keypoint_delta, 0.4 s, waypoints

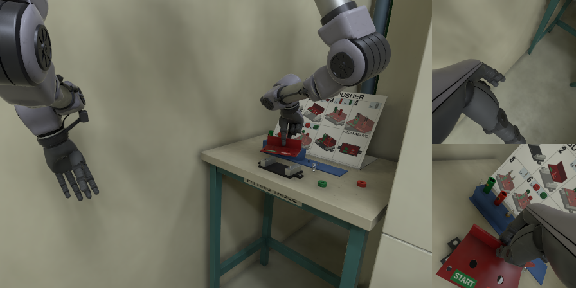R 258 292 959, -6 100 -8, 48 10 87, 0, tips 14 39 124, 21 52 126, 5 52 124, -12 43 56, -28 40 51. L -318 318 612, 47 79 -39, 25 -54 -80, 96, tips 15 12 123, 26 -105 124, 5 -106 125, -16 -106 122, -40 -102 103. Base. Camera 1253, 0 30 95, 100 -1 0

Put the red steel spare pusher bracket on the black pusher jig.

R517515491491499503498499499t508540476i498477487m500484490r500499500l500500500 L500500501 B500500500
